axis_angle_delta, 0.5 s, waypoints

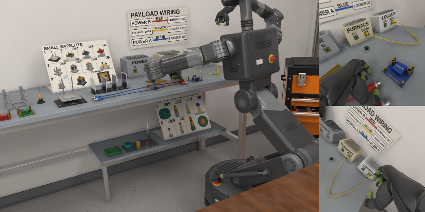R 449 -234 1113, 0 0 -100, 100 0 0, 19, tips 16 23 107, 17 70 107, 6 43 74, -10 40 66, -21 39 59. L 449 131 806, -17 -37 -91, -91 42 0, 33, tips 16 -13 115, 16 -79 116, 6 -44 73, -10 -40 65, -21 -39 59. Base. Camera -1069 1425 1341, 76 -56 -33, -60 -80 -4

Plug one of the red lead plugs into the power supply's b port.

right position: 0.1 0.0 0.0; thumb: 0.0 0.0 0.0; index: 0.0 0.0 0.0; middle: 0.0 0.0 0.0; ring: 0.0 0.0 0.0; little: -0.1 0.1 -0.1
left position: 0.1 -0.1 -0.9; rotation: 0.06 0.20 0.98 0.1; gripper: 2.6; thumb: 0.0 -0.6 -0.9; index: 0.1 0.5 -0.8; middle: 0.0 0.0 0.1; ring: 0.0 0.0 0.1; little: 0.0 0.0 0.1
base: 0.0 0.0 0.0
